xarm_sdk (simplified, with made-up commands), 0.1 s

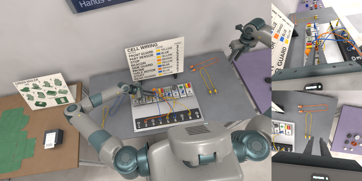R 602 -481 277, 0 0 -100, 1 -100 0, 27. L 541 68 112, 0 -74 -67, -100 0 1, 13. Base. Camera 29 108 1163, 47 7 -88, -13 -98 -15
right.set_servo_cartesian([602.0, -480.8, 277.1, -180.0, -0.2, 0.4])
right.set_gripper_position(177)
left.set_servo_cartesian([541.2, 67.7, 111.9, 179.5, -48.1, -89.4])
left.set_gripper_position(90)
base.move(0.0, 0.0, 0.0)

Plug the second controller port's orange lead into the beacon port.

right.set_servo_cartesian([601.4, -480.8, 277.2, -180.0, -0.2, 0.4])
left.set_servo_cartesian([540.5, 63.7, 88.1, 179.9, -48.1, -89.5])
left.set_gripper_position(0)
